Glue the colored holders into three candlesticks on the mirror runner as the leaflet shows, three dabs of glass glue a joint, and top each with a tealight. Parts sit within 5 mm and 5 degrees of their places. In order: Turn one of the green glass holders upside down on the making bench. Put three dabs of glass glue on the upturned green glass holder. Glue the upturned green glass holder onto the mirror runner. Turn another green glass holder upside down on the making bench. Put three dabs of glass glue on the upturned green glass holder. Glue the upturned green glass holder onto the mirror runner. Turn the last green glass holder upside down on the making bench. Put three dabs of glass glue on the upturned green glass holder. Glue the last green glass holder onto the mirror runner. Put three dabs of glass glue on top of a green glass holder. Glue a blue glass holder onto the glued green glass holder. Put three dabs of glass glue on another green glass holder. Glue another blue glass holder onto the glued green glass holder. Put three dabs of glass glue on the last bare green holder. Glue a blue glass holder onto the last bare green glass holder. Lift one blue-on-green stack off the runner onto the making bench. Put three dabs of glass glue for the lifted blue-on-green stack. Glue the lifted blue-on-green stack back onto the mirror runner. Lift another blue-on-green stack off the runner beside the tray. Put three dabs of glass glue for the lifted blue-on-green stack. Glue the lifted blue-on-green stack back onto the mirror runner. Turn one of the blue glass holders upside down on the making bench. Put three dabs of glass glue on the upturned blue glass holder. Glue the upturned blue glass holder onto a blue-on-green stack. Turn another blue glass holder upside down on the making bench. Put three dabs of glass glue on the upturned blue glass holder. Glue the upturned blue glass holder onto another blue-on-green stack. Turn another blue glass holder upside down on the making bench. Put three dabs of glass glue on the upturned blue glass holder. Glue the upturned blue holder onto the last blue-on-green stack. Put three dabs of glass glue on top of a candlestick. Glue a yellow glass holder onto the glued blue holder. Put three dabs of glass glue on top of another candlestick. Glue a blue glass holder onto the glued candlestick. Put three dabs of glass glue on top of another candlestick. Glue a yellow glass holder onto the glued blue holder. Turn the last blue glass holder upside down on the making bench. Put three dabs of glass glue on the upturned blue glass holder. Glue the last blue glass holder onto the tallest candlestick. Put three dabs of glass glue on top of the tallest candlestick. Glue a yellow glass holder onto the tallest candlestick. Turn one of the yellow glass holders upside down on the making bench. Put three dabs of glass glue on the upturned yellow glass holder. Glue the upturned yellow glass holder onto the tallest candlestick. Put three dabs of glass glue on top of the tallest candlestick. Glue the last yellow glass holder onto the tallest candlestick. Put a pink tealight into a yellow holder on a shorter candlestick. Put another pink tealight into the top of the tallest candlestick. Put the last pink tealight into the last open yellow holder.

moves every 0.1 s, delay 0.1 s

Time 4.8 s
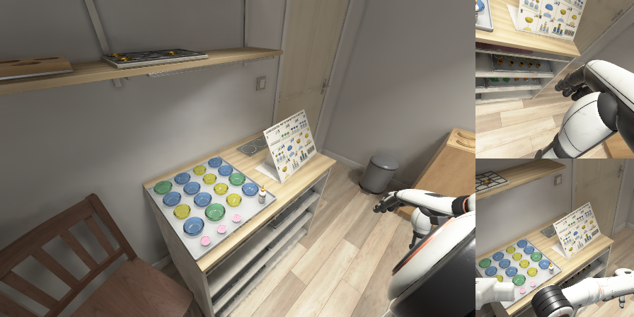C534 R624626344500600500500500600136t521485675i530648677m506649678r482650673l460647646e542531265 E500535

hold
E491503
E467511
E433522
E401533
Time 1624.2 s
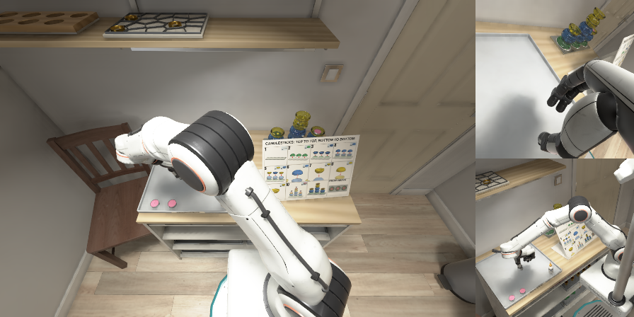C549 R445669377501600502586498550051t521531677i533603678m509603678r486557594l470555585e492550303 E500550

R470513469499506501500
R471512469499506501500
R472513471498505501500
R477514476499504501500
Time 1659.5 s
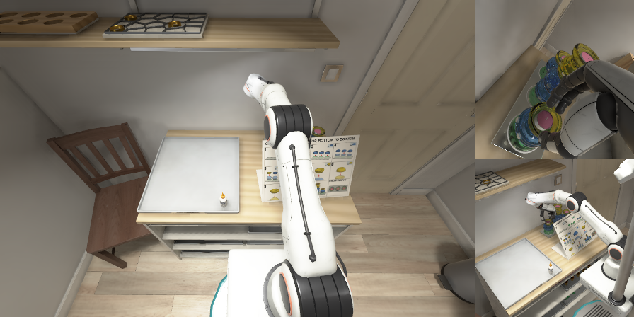C549 R554668448501600500600499500045t521532677i534600678m509599678r486559591l469557582e531574345 E500550

Rm499504500r500499502
Rl501499502
Rm500504500r500499502
Rm500504500
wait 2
R503497499m501504501
R504495500
R504491500m501504501
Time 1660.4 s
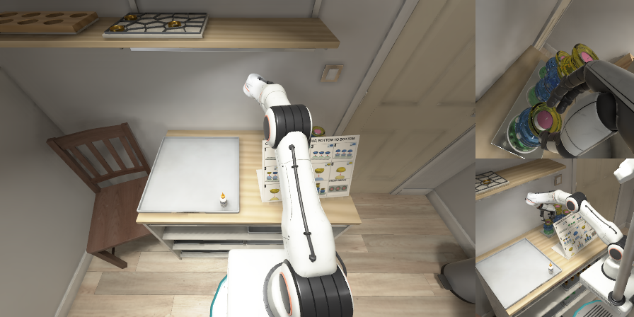C549 R554668448502600500600498499046t521532677i534600678m508600677r486557594l470555584e531574345 E500550

R503488500
R502486500
R501487500m500499500
R502490499500500501500m500498500
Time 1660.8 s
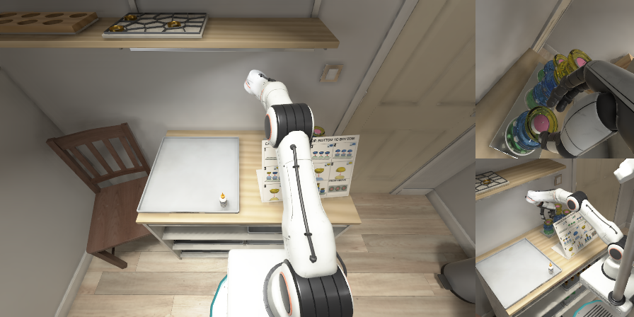C549 R554664449501600500600499500048t521532677i534600678m509603678r486557594l470555584e531573345 E500550

R503493499m500498500
R503495499
Rm500501500
hold
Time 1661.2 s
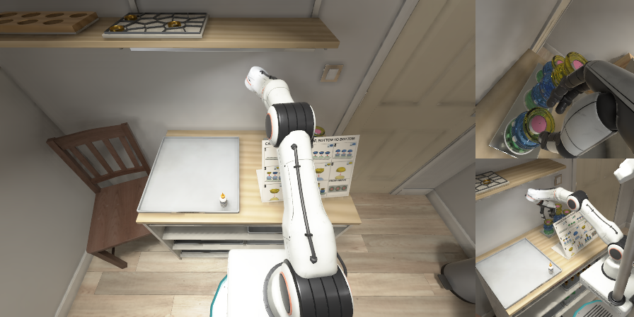C549 R554661449500600500600500499045t521532677i534600678m509598678r486557594l470555584e532572344 E500550

Rm500503500
hold
R501498500m500504500
R499498500
R497498499m500504500
R493498499
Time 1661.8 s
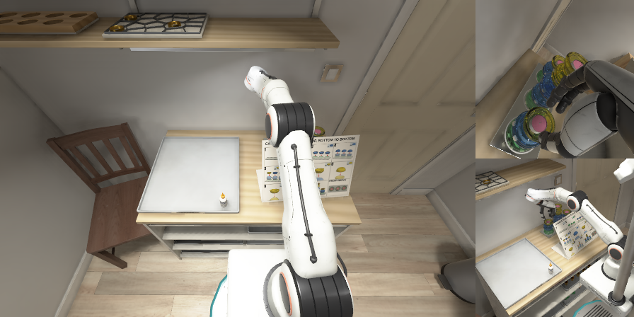C549 R554661449500600500600500499046t521532677i534600678m509601678r486557594l470555584e531572344 E500550

R487498497m500501500
R482497496m500498500
R478495495
R476493494
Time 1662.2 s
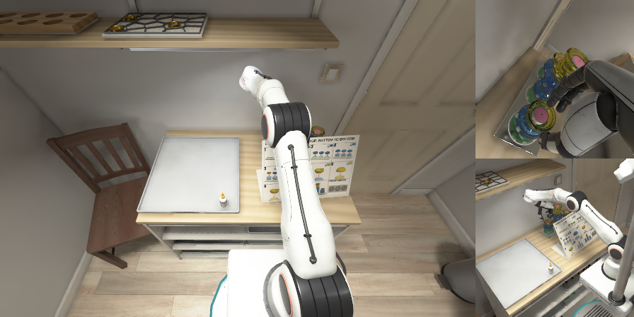C549 R547660448500600500600500499047t521532677i534600678m509601678r486557594l470555584e529572344 E500550

R477494494
R481496495
R488498496
R493498497
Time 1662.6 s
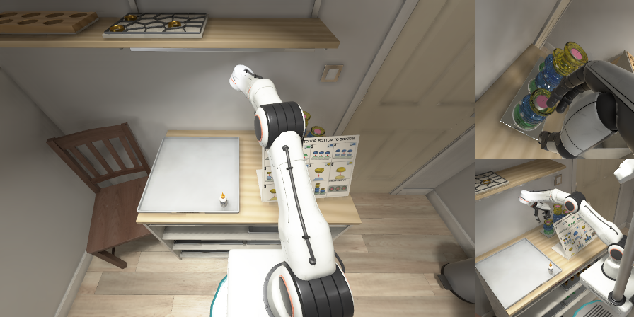C549 R538658446501600500600499500046t521532677i534600678m509601678r486557594l470555584e525571342 E500550

hold
hold
hold
R500498498500498501500t500498500i500502500m500502500
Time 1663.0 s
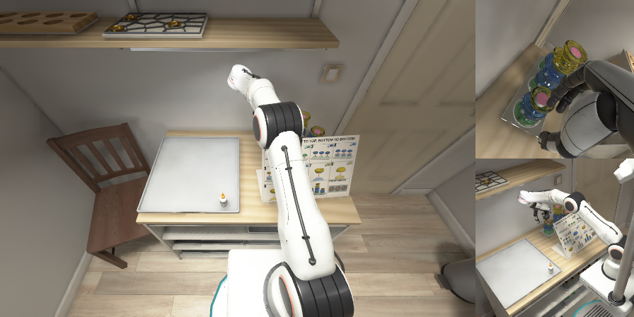C549 R537658446500600500600500500046t521532677i534600678m509601678r486557594l470555584e524571342 E500550

R499498497500496500500t500492500i500508500m500508500
R497498495500493500500t500487500i500513500m500513500
R495498494500490500500t500484500i500516500m500516500
R495497493501488500500t500486500i500514500m500514500
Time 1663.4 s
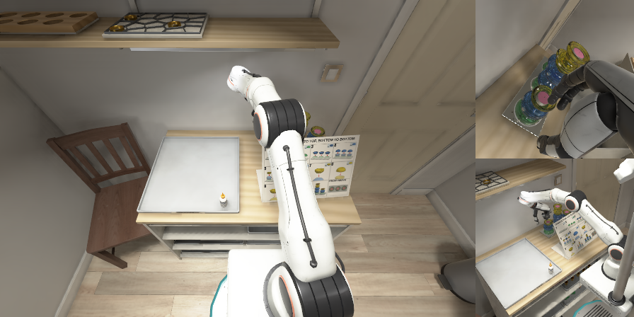C549 R536658445500600499600500508067t521523677i534610678m509611678r486557594l470555584e524568340 E500550

R495496491501487500500
R494496491500487500500
R494495491500487500500
R494496491500487500500
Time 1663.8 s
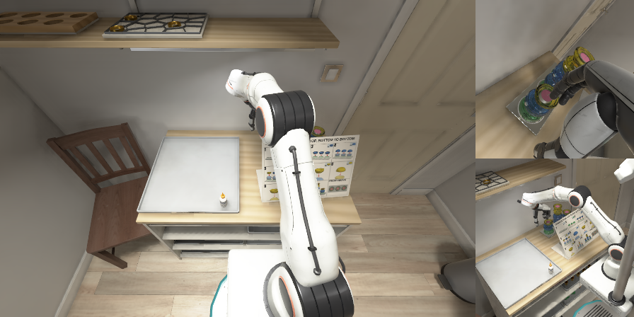C549 R533657442501600500596500528089t521512677i534622678m509622678r486557594l470555584e524559334 E500550

R494496491501487501500
R493496491501486501500
R494496490500486500500
R494497490500487500500
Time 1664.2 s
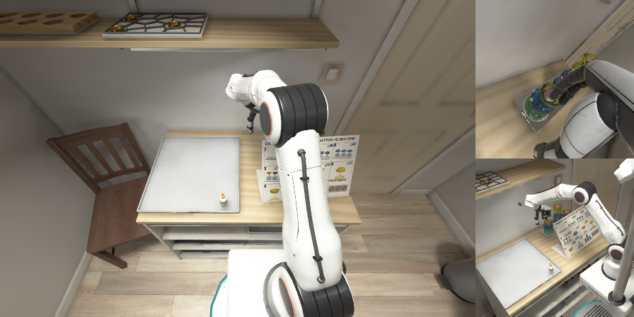C549 R530656438500600500588500547089t521511677i534622678m509622678r486557594l470555584e525551327 E500550

R495497491500487500500
R495497491500488500500
R496497493501490501500
R497498495501493501500
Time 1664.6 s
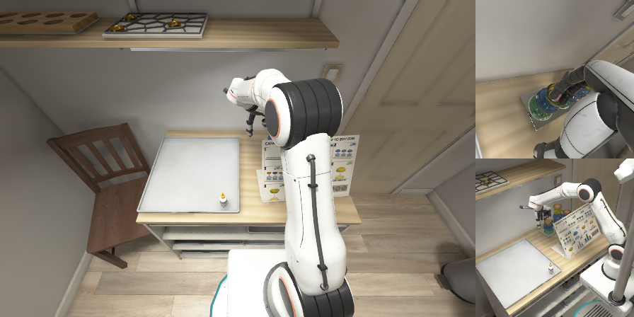C549 R527655435501600500578499563089t521511677i534622678m509622678r486557594l470555584e527546320 E500550

R499498497500496500500
R500499498
hold
hold
hold
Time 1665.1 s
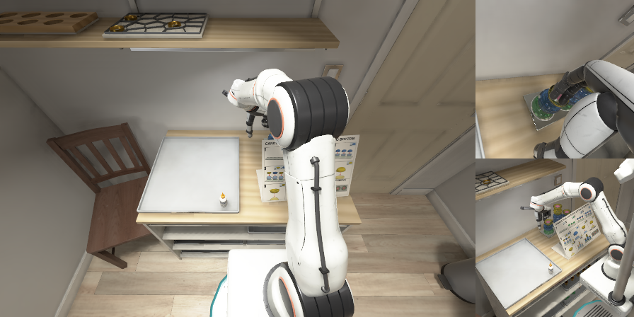C549 R526655434501600501574499567089t521511677i534622678m509622678r486557594l470555584e527544318 E500550

R496500497500502501500
R489501495500504500500
R479503492500507500500
R472505489500510500500
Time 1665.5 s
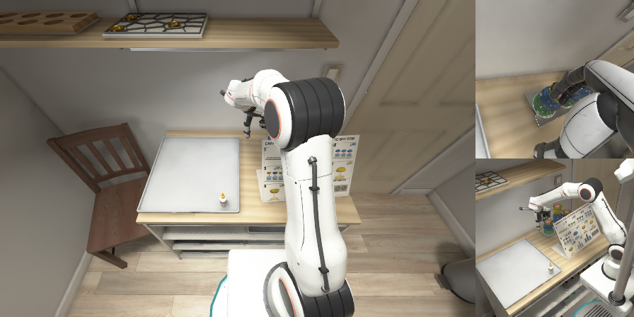C549 R523655433500600501577499564089t521511677i534622678m509622678r486557594l470555584e526544318 E500550

R465506487500512500500
R460506485500514500500
R458507484499515500500
R458508484499514500500
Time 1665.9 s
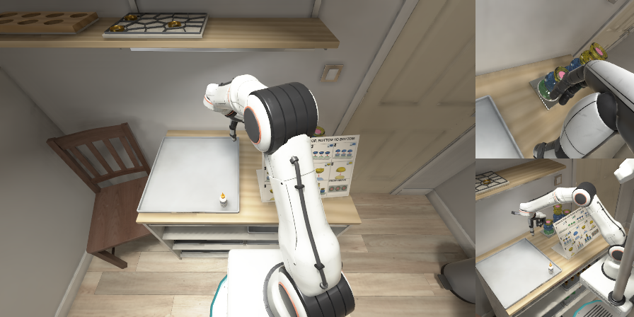C549 R507658427500600501588499547089t521511677i534622678m509622678r486557594l470555584e518548320 E500550

R458509484499514500500
R459510483499514501500
R464509485499513501500
R471507488499511501500
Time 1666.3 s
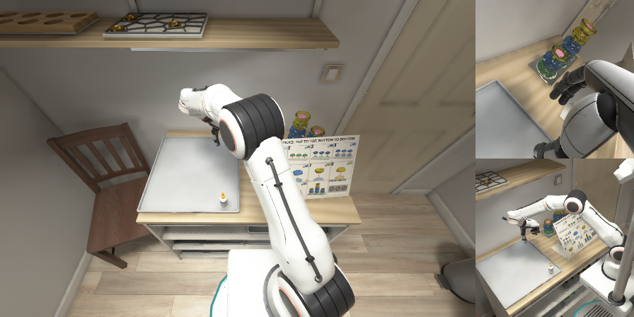C549 R488662420501600501596499527089t521511677i534622678m509622678r486557594l470555584e507556324 E500550

R480504491499507501500
R489502495499504501500
R495500497
hold
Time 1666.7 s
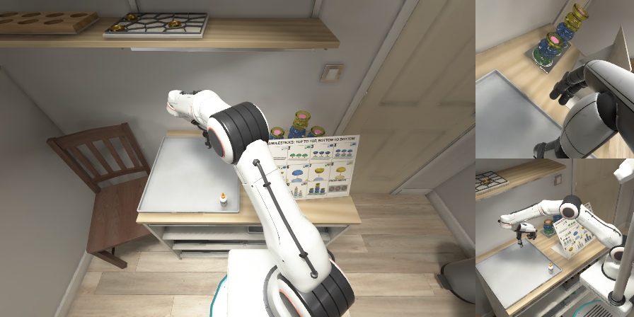C549 R480664417501600500599499517089t521511677i534622678m509622678r486557594l470555584e501562326 E500550

hold
hold
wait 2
R502498500
hold
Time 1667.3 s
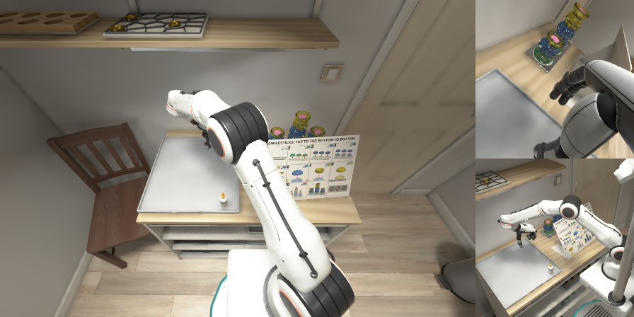C549 R480664417500600500599500517089t521511677i534622678m509622678r486557594l470555584e501562326 E500550

R502499500
hold
hold
hold
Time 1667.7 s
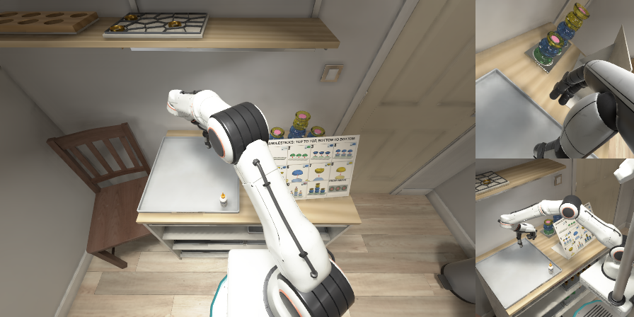C549 R480664417500600500599500517089t521511677i534622678m509622678r486557594l470555584e501562326 E500550

hold
hold
hold
hold
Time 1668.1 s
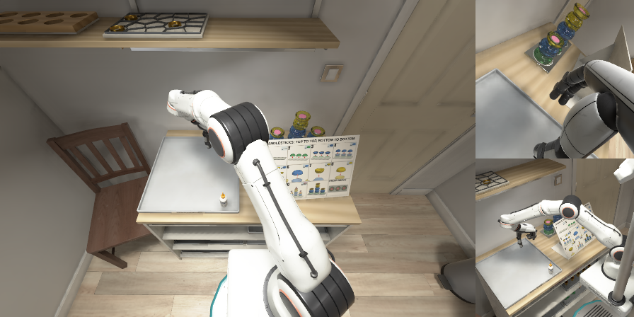C549 R480664417500600500599500517089t521511677i534622678m509622678r486557594l470555584e501562326 E500550

hold
hold
hold
hold
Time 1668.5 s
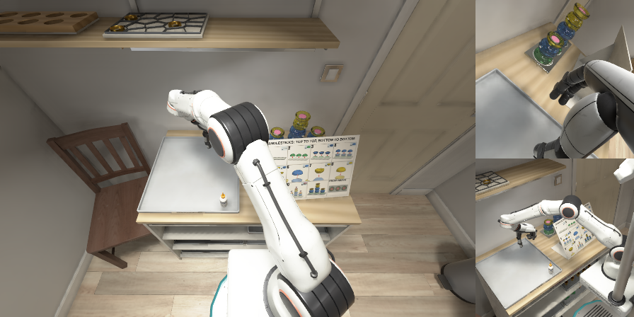C549 R480664417500600500599500517089t521511677i534622678m509622678r486557594l470555584e501562326 E500550

done
